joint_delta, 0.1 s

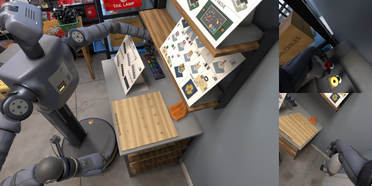R joints 37 77 -19 122 92 -73 -2, 441 -300 352, 0 0 -100, 76 65 0, 11, tips 17 28 107, 17 66 108, 6 43 74, -10 40 66, -21 39 60. L joints 44 71 -65 49 62 -73 109, 382 744 74, 8 -11 -99, 55 -82 14, 29, tips 15 -25 124, 24 -70 125, 6 -69 125, -10 -40 66, -21 -39 59. Torso joints 790. Base. Camera 661 -401 1082, -19 55 -81, 95 31 -1

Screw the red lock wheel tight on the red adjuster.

R499503502501502501500501t500500500i500500500m500500499r500500500l500500499 L551444478392523439570499t500500500m500501500r500499500l500500500 B500500500
